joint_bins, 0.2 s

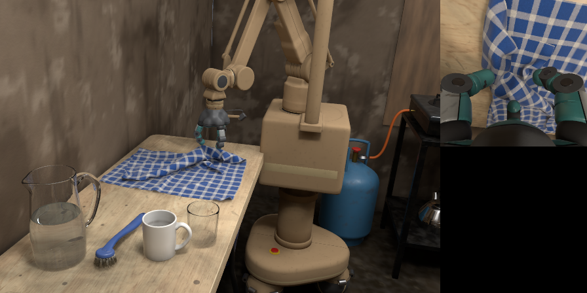R joints -52 35 155 0 90 -20, 311 358 95, 0 0 -100, 31 95 0, 60, tips 0 -40 119, 35 20 120, -35 20 120. Torso joints 64. Camera -14 1713 592, 20 -91 -35, -97 -23 4

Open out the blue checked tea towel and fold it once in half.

125 130 126 128 129 149 115 128 128 128 128 128 128 128 128 128 128
